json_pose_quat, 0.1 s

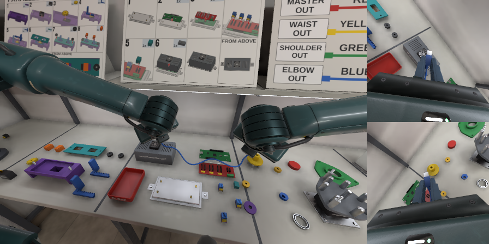R 437 -166 167, 60 -35 -72, -63 -76 -16, 14. L 444 166 173, 61 35 -71, 63 -76 16, 14. Base. Camera 118 14 436, 84 13 -53, 16 -99 0
{"right": {"position": [0.437, -0.166, 0.167], "rotation": [0.056, 0.862, -0.342, 0.369], "gripper": 0.014}, "left": {"position": [0.444, 0.166, 0.173], "rotation": [0.055, -0.859, -0.343, -0.376], "gripper": 0.014}, "base": [0.000, 0.000, 0.000]}

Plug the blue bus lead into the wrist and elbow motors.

{"right": {"rotation": [0.055, 0.863, -0.340, 0.369], "gripper": 0.000}, "left": {"gripper": 0.000}, "base": [0.000, -0.001, 0.000]}
